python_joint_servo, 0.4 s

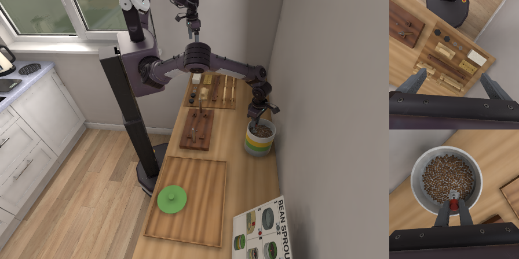R joints -38 136 7 86 -50 37 1, 497 -477 176, 0 0 -100, -88 -48 0, 17. L joints 156 28 -118 113 -76 54 167, 383 108 394, 0 0 -100, 0 100 0, 110. Torso joints 785. Base. Camera 10 -1100 956, 18 66 -73, 94 -33 -7
right.servo_j([-0.671, 2.368, 0.115, 1.504, -0.871, 0.637, 0.010])
right.gripper.move(0.017)
left.servo_j([2.715, 0.488, -2.052, 1.966, -1.333, 0.948, 2.912])
left.gripper.move(0.110)
torso.move(0.785)
base.move(0.000, 0.000, 0.000)

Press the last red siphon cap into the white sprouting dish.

right.servo_j([-0.716, 2.357, 0.126, 1.497, -0.842, 0.610, 0.022])
right.gripper.move(0.000)
left.servo_j([2.715, 0.489, -2.052, 1.967, -1.333, 0.949, 2.913])
